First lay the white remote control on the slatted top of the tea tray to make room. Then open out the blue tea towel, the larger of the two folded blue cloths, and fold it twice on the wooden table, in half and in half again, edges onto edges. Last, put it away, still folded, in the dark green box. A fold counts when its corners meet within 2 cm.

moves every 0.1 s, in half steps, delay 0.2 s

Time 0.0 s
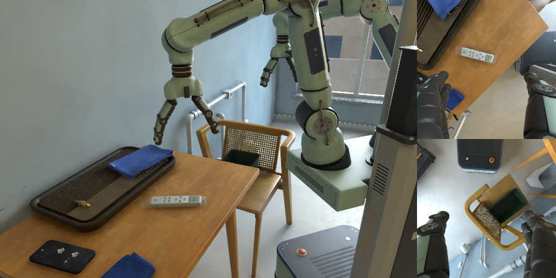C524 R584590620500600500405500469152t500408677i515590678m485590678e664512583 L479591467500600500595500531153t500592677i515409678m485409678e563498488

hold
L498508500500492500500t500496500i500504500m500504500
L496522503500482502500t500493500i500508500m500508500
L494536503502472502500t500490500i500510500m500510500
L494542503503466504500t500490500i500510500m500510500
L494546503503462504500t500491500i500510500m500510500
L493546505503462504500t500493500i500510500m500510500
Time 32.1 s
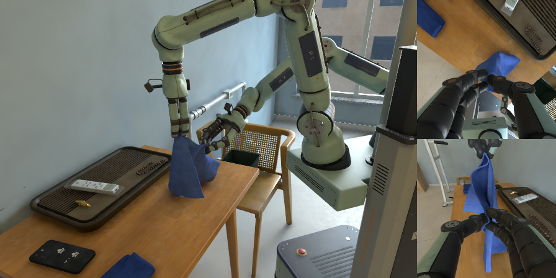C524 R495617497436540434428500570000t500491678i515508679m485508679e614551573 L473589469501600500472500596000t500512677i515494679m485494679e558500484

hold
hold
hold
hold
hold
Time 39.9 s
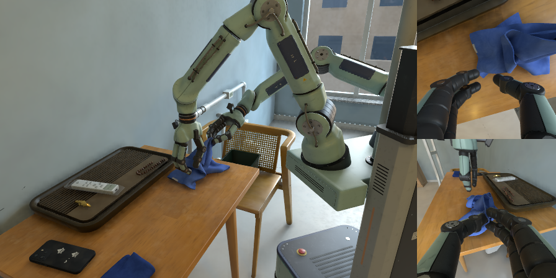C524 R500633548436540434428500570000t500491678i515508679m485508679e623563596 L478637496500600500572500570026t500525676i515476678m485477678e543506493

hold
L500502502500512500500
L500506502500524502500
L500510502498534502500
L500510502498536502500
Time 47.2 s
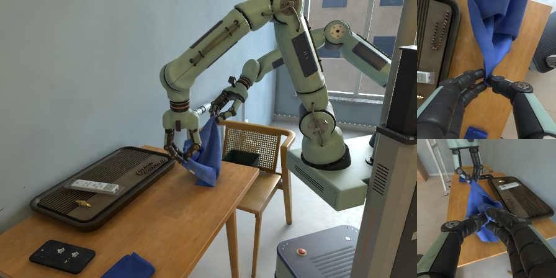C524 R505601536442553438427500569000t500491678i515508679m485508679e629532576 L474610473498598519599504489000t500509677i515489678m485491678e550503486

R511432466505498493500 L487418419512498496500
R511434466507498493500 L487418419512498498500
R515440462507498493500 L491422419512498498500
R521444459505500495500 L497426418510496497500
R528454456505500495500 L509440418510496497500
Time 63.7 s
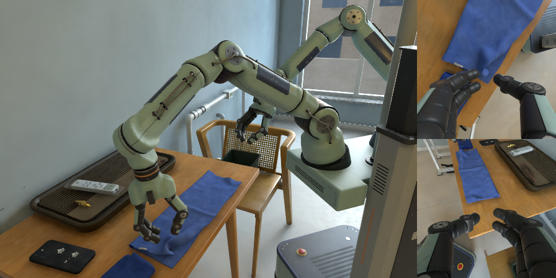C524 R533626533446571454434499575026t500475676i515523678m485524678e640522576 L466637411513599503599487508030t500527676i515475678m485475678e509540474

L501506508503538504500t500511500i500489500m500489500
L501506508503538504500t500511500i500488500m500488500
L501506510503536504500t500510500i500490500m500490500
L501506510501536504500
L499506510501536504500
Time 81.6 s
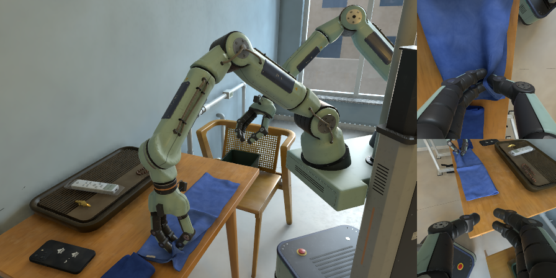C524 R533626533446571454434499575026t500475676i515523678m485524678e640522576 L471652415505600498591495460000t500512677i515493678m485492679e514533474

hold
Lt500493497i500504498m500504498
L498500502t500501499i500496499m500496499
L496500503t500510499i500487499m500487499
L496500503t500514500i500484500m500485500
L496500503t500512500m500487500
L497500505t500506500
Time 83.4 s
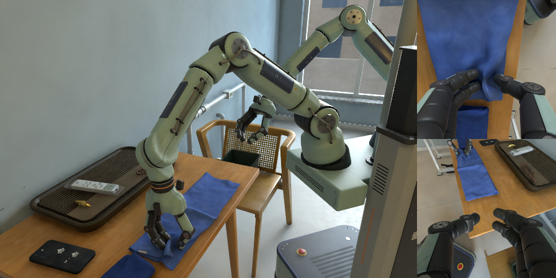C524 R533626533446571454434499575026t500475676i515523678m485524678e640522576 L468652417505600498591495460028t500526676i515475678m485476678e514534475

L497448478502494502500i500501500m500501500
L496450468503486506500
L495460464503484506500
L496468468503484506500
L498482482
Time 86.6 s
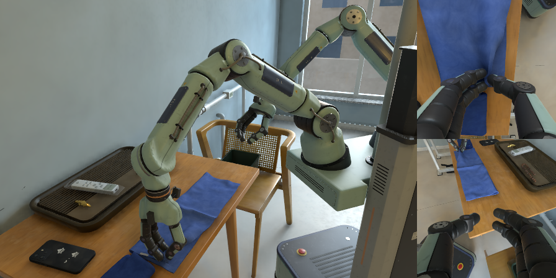C524 R533626533446571454434499575026t500475676i515523678m485524678e640522576 L465651406500600500591500458000t500513677i515491679m485492679e513538468

Lt500490496i500508497m500508497
Lm500508497
hold
Li500507497
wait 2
L498490498497500490500
L494480499491500479500
L490474499486502472500
L492476499483502468500
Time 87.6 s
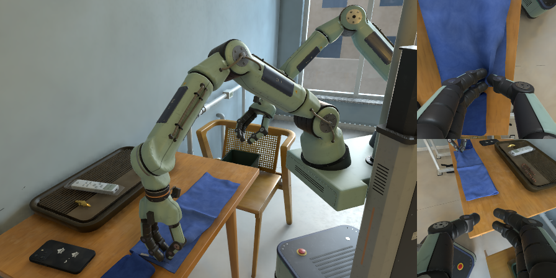C524 R533626533446571454434499575026t500475676i515523678m485524678e640522576 L465649406504600498591495458000t500512678i515492679m485493679e511539469

L494482497483500466500
L494490497483500468500
L494496497486500472500
L496496499489500475500
L500498498492500485500
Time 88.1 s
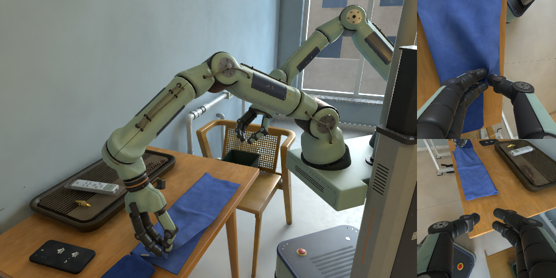C524 R533626533446571454434499576026t500475676i515523678m485524678e640522576 L464645405528595486586468460000t500512678i515493679m485493679e504548474

hold
hold
hold
hold
Lt500493497i500504498m500505498
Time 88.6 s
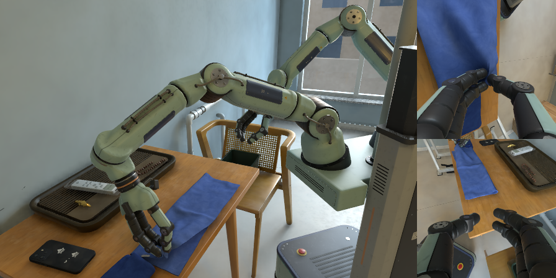C524 R533626533446571454434499575026t500475676i515523678m485524678e640522576 L463644405538590480582457462000t500513678i515493679m485493679e500555475

Lt500501498i500496499m500496499
Lt500510498i500486499m500486499
Lt500513498i500483499m500483499
Lt500512500i500486500m500485500
Lt500506500m500492500
Lm500497500
hold
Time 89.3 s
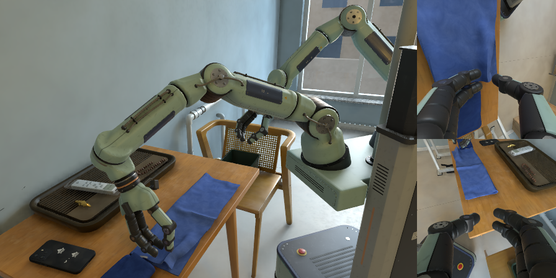C524 R533626533446571454434499575026t500475676i515523678m485524678e640522576 L463644405538590480582457462024t500524676i515478678m485478678e500555475

hold
hold
R517494518500504500500 L500496500499490504500t500499500i500501500m500501500
R535486537500508500500 L498492502499480510500t500496499i500503499m500503499
R550480554500512500500 L500488502498472516500t500499500i500501500m500501500
R555480559500512498500 L501488504499468518500t500497499i500502499m500503499
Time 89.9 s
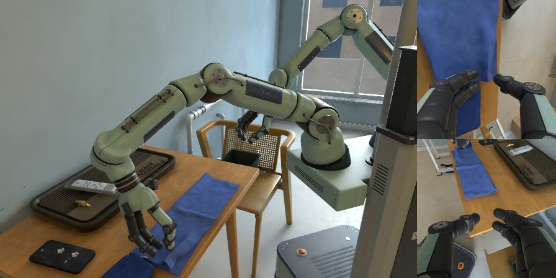C524 R535625536446571455436499577026t500475676i515523678m485524678e641521576 L463644405538591481584458466028t500526676i515475678m485476678e501555475

R557480561500512498500 L499490504499466520500t500501501i500500501m500500501
R557478561502514498500 L499490504497468521500
R559478559502514498500 L499488504497468521500
R559480559500512498500 L499490504499466518500
R560482556500512498500 L499492504499466518500
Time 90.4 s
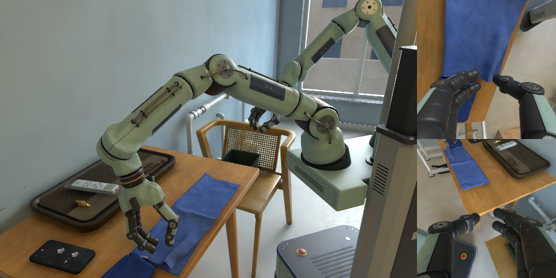C524 R549619551441571462445499584026t500475676i515523678m485524678e657514582 L463641406526596489596473492026t500525677i515476678m485477678e504549474

R564482554500514498500 L499494504499466518500
R571480549502514498500 L499494504498466514500
R577482548502514498500 L499498504499464510500
R581484543501514496500 L497500506501464508500
R584484541499514496500 L499500504501464508500
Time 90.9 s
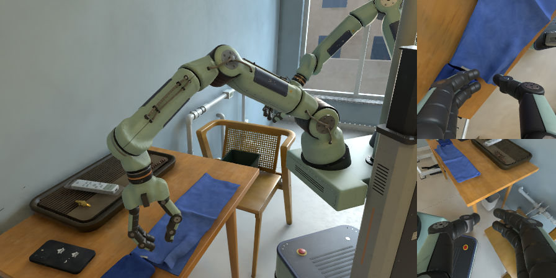C524 R567614565438572470456500590026t500475676i515523678m485524678e676508582 L462640407515599493597487523026t500525677i515477678m485477679e507543475

R586484539499514496500 L499500504499464508500
R586484541501516496500 L499502504499462508500
R586484541501516496500 L499502504501462510500
R586484539500514498500 L498502502501464510500
R588486538500514498500 L499502504501464508500
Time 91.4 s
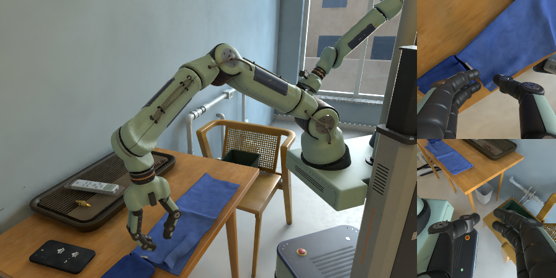C524 R591610577436574480471500596026t500475676i515523678m485524678e701501572 L461640409508600498582494556026t500525677i515477678m485477679e507542476

R586486539501514496500 L499502504499464508500e498498512
R586486537501514494500 L501504504499464508500
R588486536499512494500 L501506504501464508500
R596486537497510494500 L499514504501472506500
R602488538497508492500 L498522502500480502500
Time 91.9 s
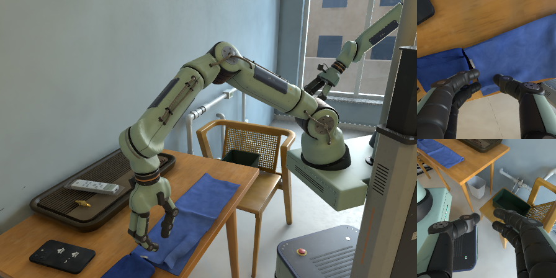C524 R611606586435575488482500598026t500475676i515523678m485524678e715499561 L460641410502600500563499578026t500525677i515477678m485477679e507541478

R602490538497508492500 L498530502500484500500
R598490535497510494500 L498530500500486500500
R580492527497508496500 L500524500500488500500
R557496520499506496500 L500516500498492500500
R530498512 L500508500498496500500
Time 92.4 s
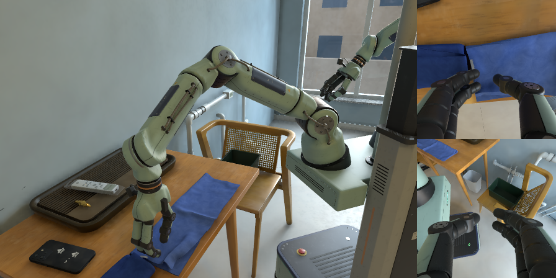C524 R638603595437577492491503600026t500475676i515523678m485524678e731500545 L460648410500600501547499588026t500525677i515477678m485477679e505545479

hold
hold
hold
hold
L502502500
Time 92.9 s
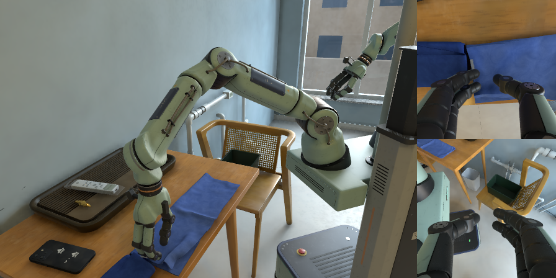C524 R642603597438578493492503600026t500475676i515523678m485524678e732500543 L460649410500600500545500589026t500525677i515477678m485477679e504545479

L502508500
L500512500
L500512500
L500510500
L500510500
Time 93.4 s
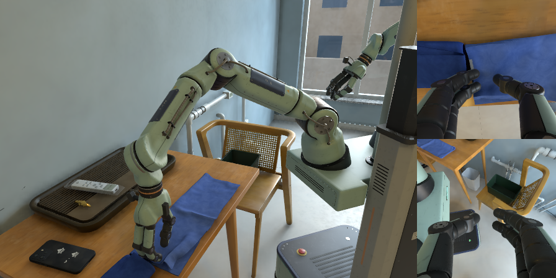C524 R642603597438578493492503600026t500475676i515523678m485524678e732500543 L460651410500600500546500589026t500525677i515477678m485477679e504546479

L500512500
L500514500
L500500500m500499500
L500498502
Li500499500
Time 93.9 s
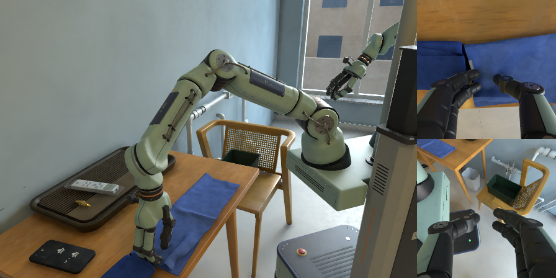C524 R642603597438578493492503600026t500475676i515523678m485524678e732500543 L460652410500600500546500589026t500525677i515477678m485477678e504546479

hold
Lt500500499
hold
Lt500497500i500502500m500502500
Lt500496501i500505500m500505500
L500502500
Lt500495500i500505500m500506500
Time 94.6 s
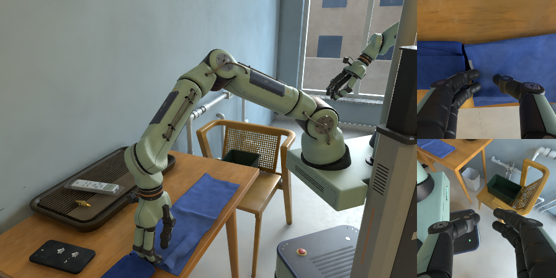C524 R642603597438578493492503600026t500475676i515523678m485524678e732500543 L460652410500600500546500589023t500523677i515478678m485478678e504546479

Lt500494500i500505500m500506500
Lt500494500i500505500m500506500
Lt500494500i500505500m500506500
L500502500t500493500i500505500m500506500
Lt500493500i500505500m500506500
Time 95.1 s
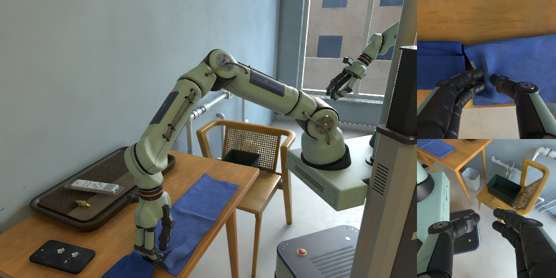C524 R642603597438578493492503600026t500475676i515523678m485524678e732500543 L460652410500600500546500589008t500516677i515485678m485486678e504546479

Lt500493499i500506499m500506499
Lt500498498i500506499m500508499
Lt500498498i500506499m500503498
Li500505500
Li500505500m500502498
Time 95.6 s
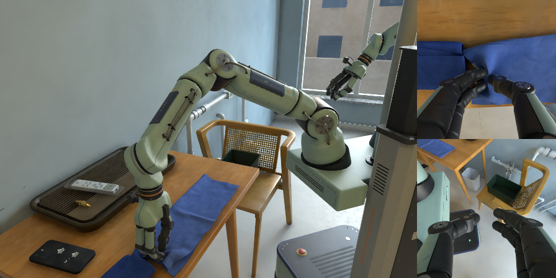C524 R642603597438578493492503600026t500475676i515523678m485524678e732500543 L460652410500600500546500589002t500514678i515490678m485488680e504546479

Lt500498499i500506500
Lt500495498i500502499m500505499
Lt500492497i500504497m500507498
Lt500489496i500506496m500509497
L500500500i500506497
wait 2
L500498502
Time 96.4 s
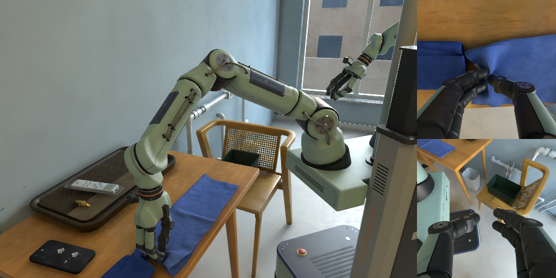C524 R642603597438578493492503600026t500475676i515523678m485524678e732500543 L460652410500600500546500589000t500513677i515494678m485488679e504546479

L506476513498500502500
L511450525494500503500
L517428534492500503500
L518420540492500503500
L521424548491500505500
L524432555489500506500e572412540
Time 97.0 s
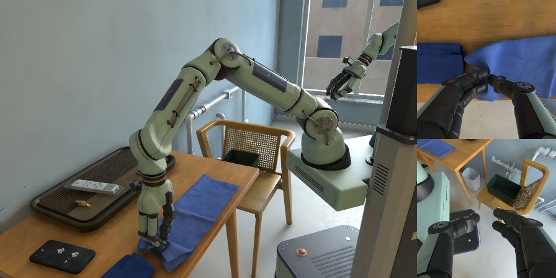C524 R642603597438578493492503600026t500475676i515523678m485524678e732500543 L463641415498600496546505589000t500512677i515494678m485488679e511533487

L529444561486500504500e586412524
L529456561486500504500e594418509
L527464561487500506500e598428496
L525468561489500506500e597438483
L524474557488498504500e589452470
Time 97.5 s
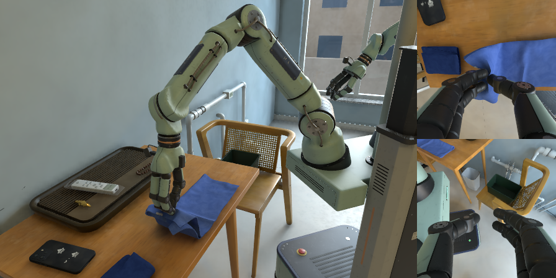C524 R642603597438578493492503600026t500475676i515523678m485524678e732500543 L469626430492599485545517588000t500512677i515494678m485488679e534511492

L524478553488498504500
L523480551488500504500
L526486559489500506500
L529492567487500506500e558482482
L530496573485500506500
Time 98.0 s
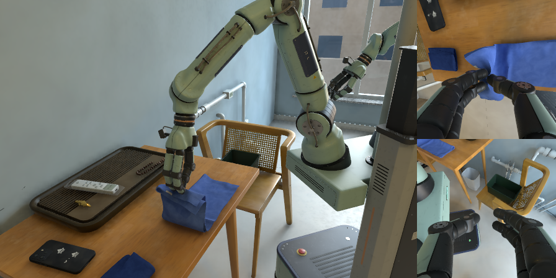C524 R642603597438578493492503600026t500475676i515523678m485524678e732500543 L475620444487596475544528585000t500512677i515494678m485488679e555501483

L532506574483500506500
L533518576483500508500
L535528578485498508500
L536536586483498508500
L539540590483500508500
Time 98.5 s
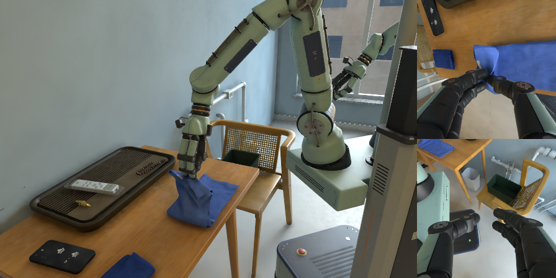C524 R642603597438578493492503600026t500475676i515523678m485524678e732500543 L483621460481591463542542581000t500512677i515494678m485488679e563499482

L536546582483500508500
L532548568487498506500
L524548553492498503500
L518546540
L515546532
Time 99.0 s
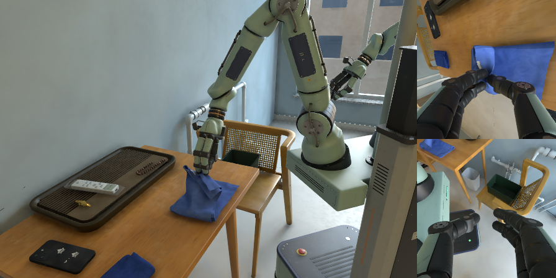C524 R642603597438578493492503600026t500475676i515523678m485524678e732500543 L492631481474583450538556574000t500512677i515494678m485488679e554501489

L514548526501500496500
L511546525499498496500
L509542521i500507497
L506526515
L503510506
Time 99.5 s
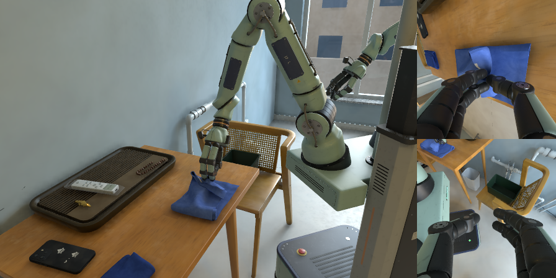C524 R642603597438578493492503600026t500475676i515523678m485524678e732500543 L496643489476582448537557573000t500510676i515493678m485496676e541506498

hold
hold
hold
hold
L505500507
L510502515500500498500
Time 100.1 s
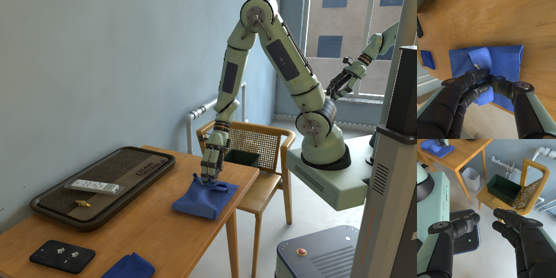C524 R642603597438578493492503600026t500475676i515523678m485524678e732500543 L496647491476582448537557573000t500510676i515493678m485496676e538508501

L513502520
L513502518500498498500
L508502511
hold
hold
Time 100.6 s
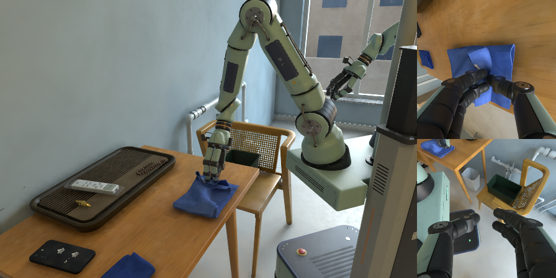C524 R642603597438578493492503600026t500475676i515523678m485524678e732500543 L499647495477582448537557573000t500510676i515493678m485496676e537508503

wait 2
Lt500495497i500505498m500499500
Lt500504499i500494499m500490501
Lt500515500i500483500m500480502
Lt500519501i500481500m500479502
Li500484501m500485501
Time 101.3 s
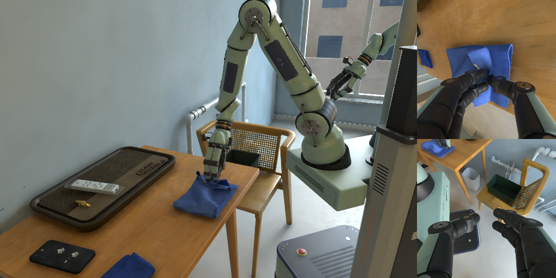C524 R642603597438578493492503600026t500475676i515523678m485524678e732500543 L499647495478582448537557574005t500515676i515488677m485487677e537509503

Lm500492500
hold
hold
hold
hold
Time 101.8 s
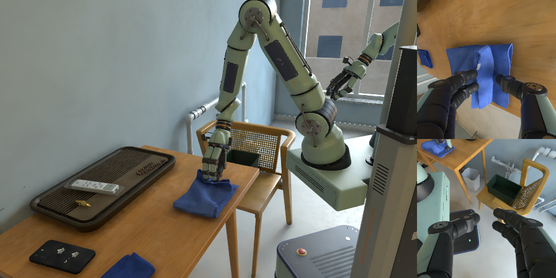C524 R642603597438578493492503600026t500475676i515523678m485524678e732500543 L499647495478582448537557574035t500530677i515472678m485472678e537509503

hold
hold
hold
L506478511
L511454523
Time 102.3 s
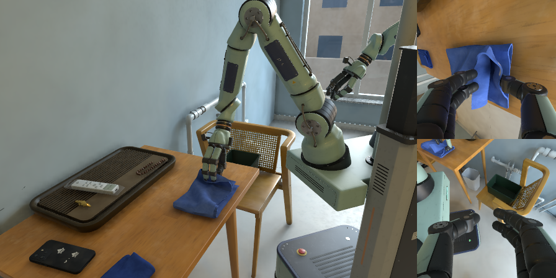C524 R642603597438578493492503600026t500475676i515523678m485524678e732500543 L499647495478582448537557574036t500530677i515472678m485472678e537509503

L512436527
L509434519504500497500
L499446506515500492500
L491458493527500488500
L484466484533500487500
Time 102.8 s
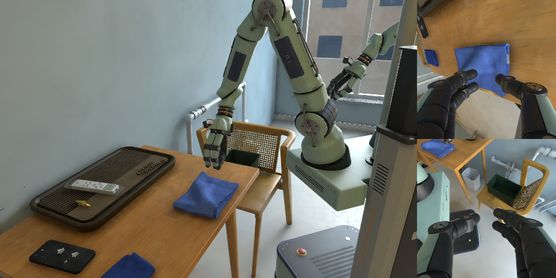C524 R642603597438578493492503600026t500475676i515523678m485524678e732500543 L501634500478584450538554575036t500530677i515472678m485472678e546503497

L481470480533502487500
L481472482529502488500
L486478484523502491500
L493486491514500496500
L497494496506500499500
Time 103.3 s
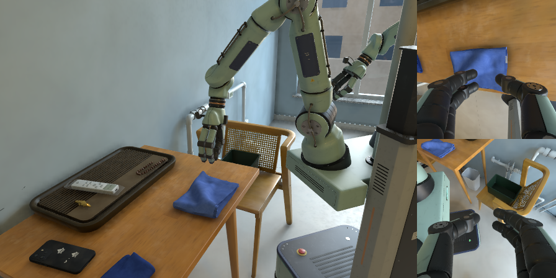C524 R642603597438578493492503600026t500475676i515523678m485524678e732500543 L497626497488596476544527586036t500530677i515472678m485472678e563499483

L500500500
hold
hold
L502522486494500503500t500502500i500497500m500498500
L504548471488500504500
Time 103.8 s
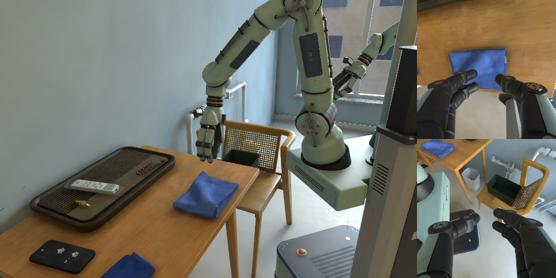C524 R642603597438578493492503600026t500475676i515523678m485524678e732500543 L497625496489597478544524586036t500530677i515472678m485472678e564499482

L505568461485500506500i500498500m500498500
L504572457483500508500
L504566455485500508500
L498556454487500508500
L489538451
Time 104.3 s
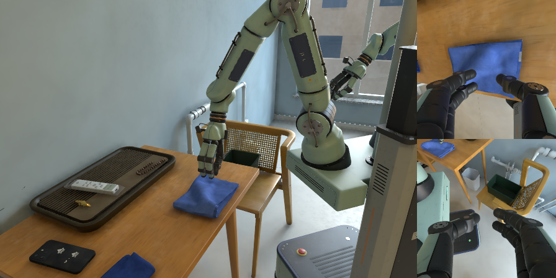C524 R642603597438578493492503600026t500475676i515523678m485524678e732500543 L497639487485593468542536583040t500532677i515469678m485470678e555501488

L481522450
L474508447
L472502445
L470498444
L472498443
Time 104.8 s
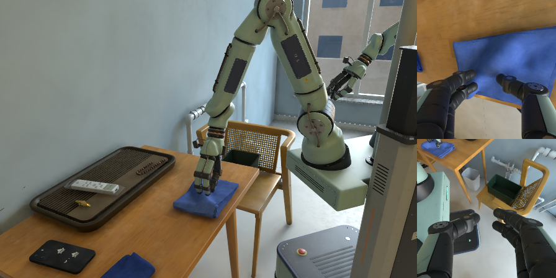C524 R642603597438578493492503600026t500475676i515523678m485524678e732500543 L493647474482592464542540582040t500532677i515469678m485470678e546504491

L475500449504500497500
L480502458509500495500
L488502473513500494500
L494500487515500494500
L497500492515500492500
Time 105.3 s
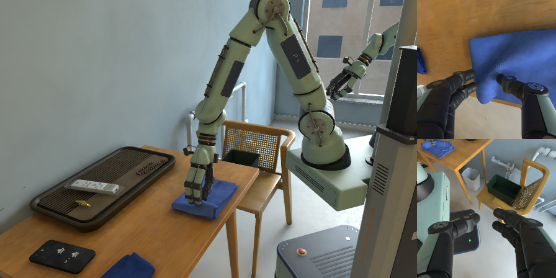C524 R642603597438578493492503600026t500475676i515523678m485524678e732500543 L487647462485593468542535583040t500532677i515469678m485470678e543506490

L495500495517502492500
L497502494517500492500
L497502494519500491500
L497502494521500491500e486510484
L497504494523500489500
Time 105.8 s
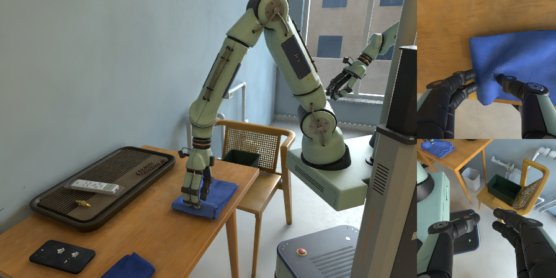C524 R642603597438578493492503600026t500475676i515523678m485524678e732500543 L486647460492598481544520587040t500532677i515469678m485469678e541507489

L497504494525500489500
L495502497521502491500
hold
hold
L500500500
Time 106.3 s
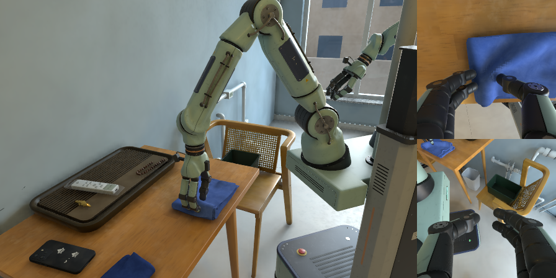C524 R642603597438578493492503600026t500475676i515523678m485524678e732500543 L485648459500600500546500589040t500532677i515469678m485469678e536510485

hold
L500498498
L493480495494498503500
L484462486489498508500
L472468476481500511500
L467492464477500511500
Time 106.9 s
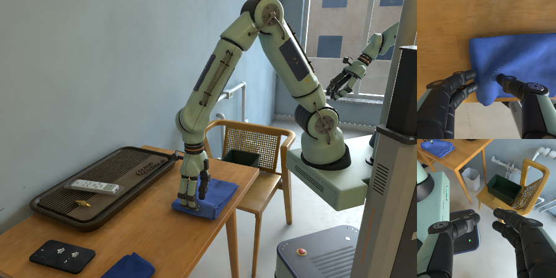C524 R642603597438578493492503600026t500475676i515523678m485524678e732500543 L484644458498600496545505589040t500532677i515469678m485469678e539509486

L472518472483500508500
L486532486
L503528508
L513516522
L520506530
